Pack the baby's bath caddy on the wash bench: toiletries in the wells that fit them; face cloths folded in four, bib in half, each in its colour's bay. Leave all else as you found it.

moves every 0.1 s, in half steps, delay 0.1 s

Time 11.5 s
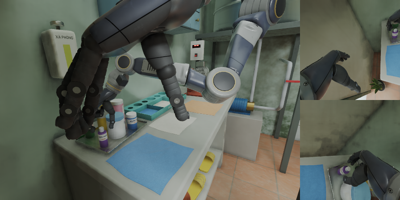C517 R455560365501600500403501477046t515516624i524578626m506577625r490540566l479539559e553525356 L495518289500600500600500506096t515512623i521394624m504394625r487393622l472396602e555500228

R503518500
R502508501
hold
hold
Rt500501500i500498500m500498500
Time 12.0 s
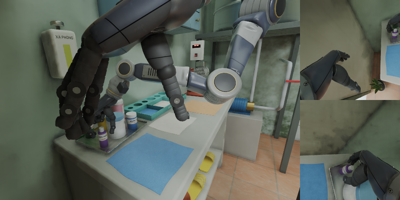C517 R455563365501600500403501477046t515516624i524578626m506577625r490540566l479539559e554526356 L496518289500600500600500506096t515512623i521394624m504394625r487393622l472396602e555500228

Rt500510500i500489500m500490500
Rt500512500i500487500m500488500
Rt500511500i500486500m500488500
Rt500511500i500493500m500489500
Rt500501499i499498499m500499499
Rt501511496i499495497m500497497r500500498l500500499
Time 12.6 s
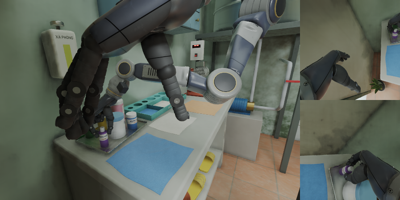C517 R455563365501600500403501477024t515526625i524564626m506564626r490540566l479539559e554526356 L496518289500600500600500506096t515512623i521394624m504394625r487393622l472396602e555500228

Rt502520493i498491496m499493495r500500497l500500497
Rt502523493i498489497m499490496r500500497
R503480500r500500497l501501497
R501454498i498488496r500500497
R501428496r500500497l501501498
